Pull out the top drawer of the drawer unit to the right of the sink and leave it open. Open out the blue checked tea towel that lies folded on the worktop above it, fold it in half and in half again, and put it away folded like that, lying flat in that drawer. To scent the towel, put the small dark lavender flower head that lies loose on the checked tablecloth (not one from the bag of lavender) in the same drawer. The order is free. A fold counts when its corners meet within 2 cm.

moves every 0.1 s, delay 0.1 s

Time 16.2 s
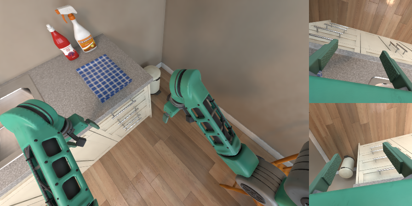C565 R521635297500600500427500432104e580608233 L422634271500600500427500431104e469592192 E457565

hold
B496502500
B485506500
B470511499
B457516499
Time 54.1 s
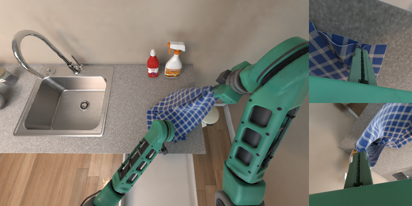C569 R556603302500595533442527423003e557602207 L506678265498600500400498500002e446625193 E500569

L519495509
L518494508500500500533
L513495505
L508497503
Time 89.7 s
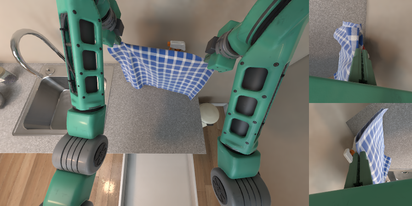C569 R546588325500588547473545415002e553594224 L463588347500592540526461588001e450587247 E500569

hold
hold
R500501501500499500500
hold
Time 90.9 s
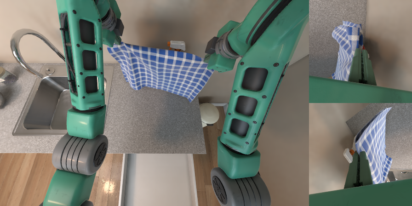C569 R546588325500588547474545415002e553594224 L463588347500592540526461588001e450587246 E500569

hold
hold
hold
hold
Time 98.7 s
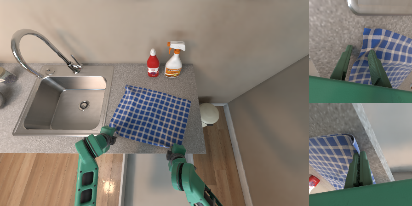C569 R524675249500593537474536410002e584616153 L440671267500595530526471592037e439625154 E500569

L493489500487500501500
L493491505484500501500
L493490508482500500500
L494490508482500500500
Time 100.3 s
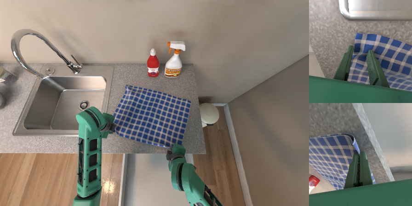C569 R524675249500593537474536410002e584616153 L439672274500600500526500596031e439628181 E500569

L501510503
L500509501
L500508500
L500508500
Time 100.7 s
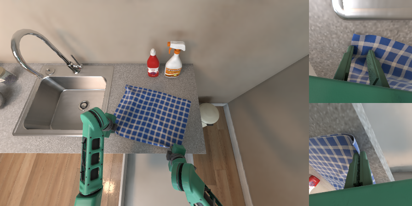C569 R524675249500593537474536410002e584616153 L439676274500600500526500596031e439629181 E500569

hold
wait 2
L500502498500500500496
L500503497500500499490
L499503497500500499490
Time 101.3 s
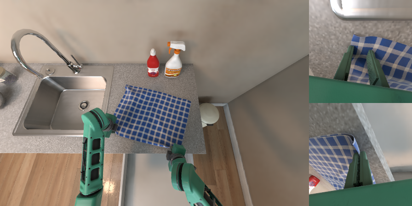C569 R524675249500593537474536410002e584616153 L439677274500600501526499596031e439629180 E500569

L499503496
L499504495
L500504496499500500490
L500503497499500500493
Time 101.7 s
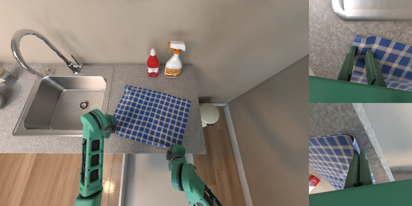C569 R524675249500593537474536410002e584616153 L439677273500600501526499596021e439629179 E500569

L500503496499500500490
L499504495
L499503496500500500492
L499503496500500500494
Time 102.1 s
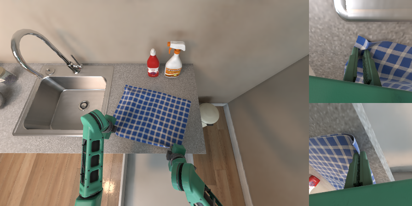C569 R524675249500593537474536410002e584616153 L438678273500600501526499596010e439629178 E500569

L499503495
L499503495
L499503496
hold
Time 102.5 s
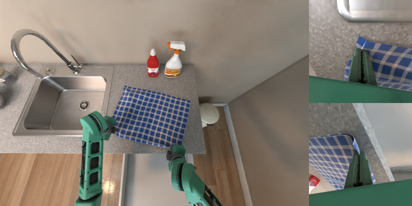C569 R524675249500593537474536410002e584616153 L438678271500600501526499596003e440629177 E500569

L500503497
hold
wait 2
R502492502493500500500 L501490503502500500500
R503483506487500500500e471513513 L501477508505500500500
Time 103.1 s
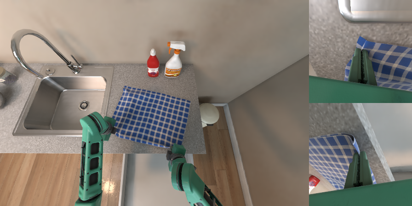C569 R524675249500593536474535410002e583617153 L438678271500600501526499596002e439629177 E500569

R503477511485500500500e464518521 L502468514507500500500
R504477513487500500500e468516526 L503469516507500500500
R506472517491500500500e473510526 L505467520506500500500
R507468523e478504525 L506465525505500500500e500497511
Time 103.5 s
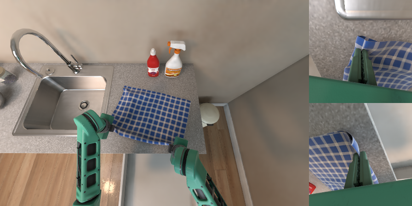C569 R525665253500598519474518405002e570622162 L439666276500599511526490596002e439627179 E500569

R508464529501500499500 L507462531504500500500
R510461532504500499500 L508461533504500500500
R511459534505500500500 L508459536504500500500
R511459535506501500500 L509460535504500500500
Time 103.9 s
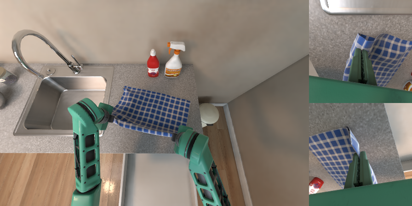C569 R529651265500598521474520405002e563623172 L442652289500599517526484595002e440626193 E500569

R510459535505501499500 L509459535505500500500
R510459535505500499500 L508459535505500500500
R510460535505500500500 L508460536505500500500
R511461535506500500500 L510461536504500500500
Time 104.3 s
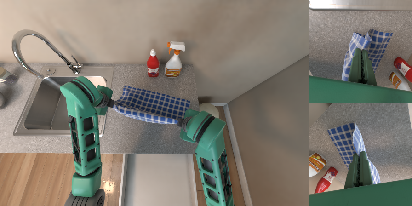C569 R533635279500596527474526407002e557620185 L445635303500597523526478594002e441619208 E500569

R511460536506500500500 L510461536504500500500
R511460536505500500500 L510460537505500500500
R510462536505500500500 L510461536505500500500
R511462536505500499500 L510461536504500500500
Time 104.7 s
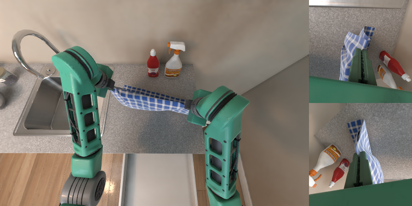C569 R537619294500594534474533409002e554614200 L450619318500596528526473592002e443611224 E500569

R511461537505500499500 L510462537504500500500
R511461538505500500500 L510462538505500500500
R511461538506500500500 L511462537505500500500
R511461537506500500500 L511461537505500500500
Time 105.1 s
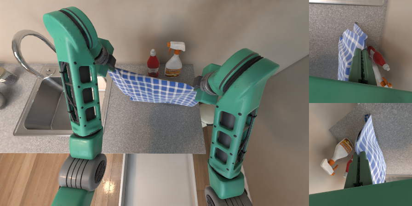C569 R541603309500592540474539412002e553606215 L454604333500594534526468591002e446599238 E500569

R510462537506500500500 L511462537505500500500
R510464535505500500500 L510464535505500500500
R507476523 L507477523
L502491509
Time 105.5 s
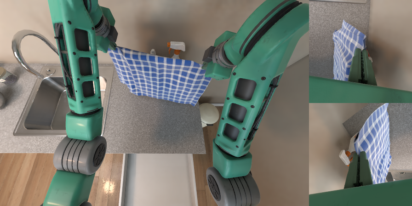C569 R546588323500589546474545414002e553598227 L458589347500592539526462589002e448587248 E500569

hold
R500501499501500500500
hold
hold
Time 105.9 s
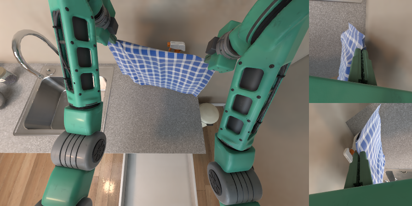C569 R546588324500588547474545415002e553598227 L458588348500592539526462589002e448587248 E500569

hold
hold
hold
hold
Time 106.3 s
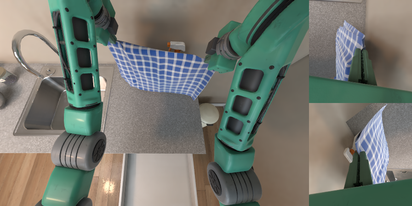C569 R546588324500588547474545415002e553598227 L458588348500592540526462589002e448587248 E500569

hold
hold
hold
hold
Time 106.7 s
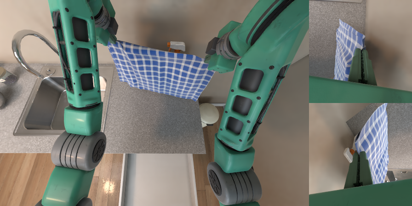C569 R546588324500588547474546415002e553598227 L458588348500592540526462589002e448588248 E500569

hold
hold
hold
hold
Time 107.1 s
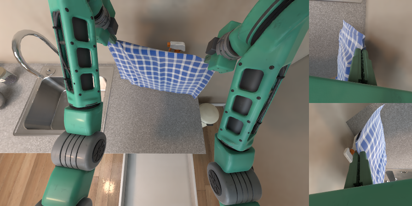C569 R546588324500588547474546415002e553598227 L458588348500592540526462589002e448587248 E500569

hold
hold
hold
hold
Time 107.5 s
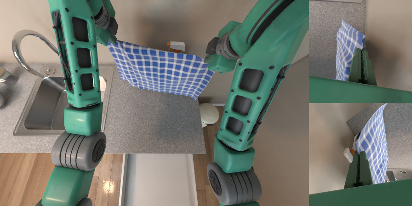C569 R546588324500588547474546415002e553598227 L458588348500592540526462589002e448587248 E500569

hold
hold
hold
hold
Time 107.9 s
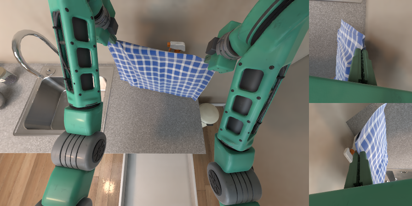C569 R546588324500588547474546415002e553598227 L458588348500592540526462589002e448587248 E500569

hold
hold
hold
hold
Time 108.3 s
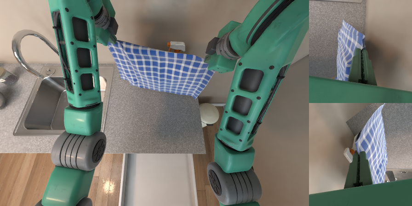C569 R546588324500588547474546415002e553598227 L458588348500592540526462589002e448587248 E500569

hold
hold
hold
hold
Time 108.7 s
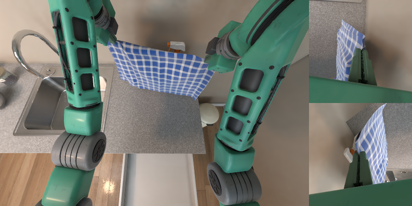C569 R546588324500588547474546415002e553598227 L458588348500592540526462589002e448587248 E500569

hold
hold
hold
hold
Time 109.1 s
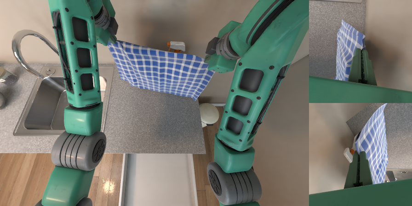C569 R546588324500588547474546415002e553598227 L458588348500592540526462589002e448588248 E500569

hold
hold
hold
hold
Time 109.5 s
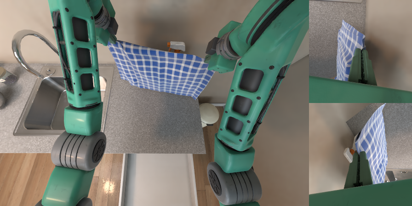C569 R546588324500588547474546415002e553598227 L458588348500592540526462589002e448587248 E500569

hold
R503512512 L502512511
R504525521 L504524520
R502532513500501500500 L502532513
R498529496 L498529496
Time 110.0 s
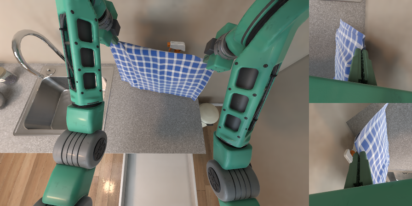C569 R547594329500588547474545415002e553602228 L459594353500592539526462589002e448590250 E500569

R494528481 L494527480
R493523474 L492522474
R492520472 L492519473
R492522471 L492523472499500500500
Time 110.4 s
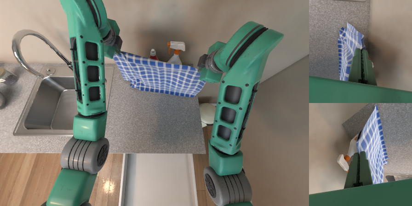C569 R545604322500588548473546415002e553610218 L457604345500592540526462588002e447601241 E500569

R492526471499500500500 L492526470
R492528470498500500500 L492528470
R492531469 L492530469499500500500
R491531469 L491531469
